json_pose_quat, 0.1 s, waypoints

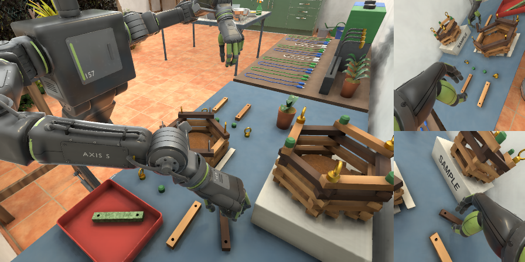R 649 -133 46, -1 -1 -100, 84 54 -1, 34, tips 15 22 125, 24 71 125, 6 71 125, -10 40 66, -22 39 60. L 405 328 201, -1 -1 -100, -82 57 0, 34, tips 15 -22 124, 24 -71 125, 6 -71 125, -10 -41 66, -21 -39 59. Base. Camera 758 -379 482, -45 64 -62, 83 56 -3
{"right": {"position": [0.649, -0.133, 0.046], "rotation": [0.001, -0.478, -0.879, 0.004], "gripper": 0.034, "thumb": [0.015, 0.022, 0.125], "index": [0.024, 0.071, 0.125], "middle": [0.006, 0.071, 0.125], "ring": [-0.010, 0.040, 0.066], "little": [-0.022, 0.039, 0.060]}, "left": {"position": [0.405, 0.328, 0.201], "rotation": [0.008, 0.466, -0.885, 0.002], "gripper": 0.034, "thumb": [0.015, -0.022, 0.124], "index": [0.024, -0.071, 0.125], "middle": [0.006, -0.071, 0.125], "ring": [-0.010, -0.041, 0.066], "little": [-0.021, -0.039, 0.059]}, "base": [0.000, 0.000, 0.000]}

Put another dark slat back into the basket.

{"right": {"position": [0.649, -0.132, 0.038], "gripper": 0.033, "thumb": [0.015, 0.022, 0.124], "index": [0.024, 0.071, 0.126], "little": [-0.021, 0.039, 0.060]}, "left": {"rotation": [0.010, 0.463, -0.886, 0.005], "middle": [0.006, -0.072, 0.125], "little": [-0.022, -0.039, 0.058]}}
